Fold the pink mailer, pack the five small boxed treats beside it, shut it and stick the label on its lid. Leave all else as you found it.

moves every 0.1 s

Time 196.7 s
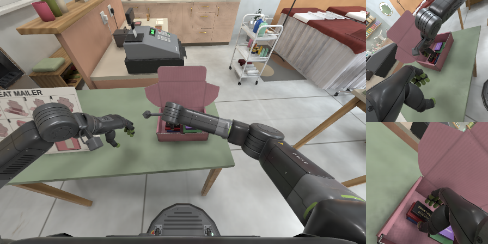C550 R488639362502600506496494600053t515513625i521580626m504580625r488581621l473583609e561592305 L446610320504600494441498419045t515483624i521423626m504423626r487423621l472420609e372586252 E500549

R503462501 L507502507501505500500
R501451501 L515506519503513499500
R503445504e500473512 L521509526505518499500
R507444508e502470512 L522509527505519499500
R509445510e502471511 L523510527505519499500
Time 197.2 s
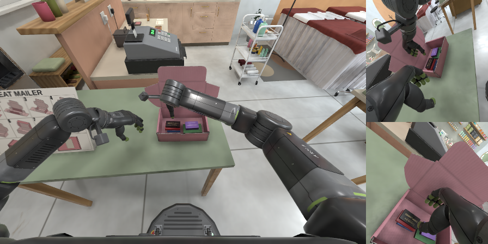C550 R490615364502600506496494600053t515513625i521580626m504580625r488581621l473583609e562581310 L453613328504600498425502434045t515483624i521423626m504423626r487423621l472420609e378592260 E500549

R508447510501500500500e499473510 L523511527505519499500
R507445511e498471509 L523510527506519499500
R507442511e497468508 L523508526506519498500
R507440511e495466507 L523506526505519498500
R507442511501500500500e493466506 L522504526505519499500
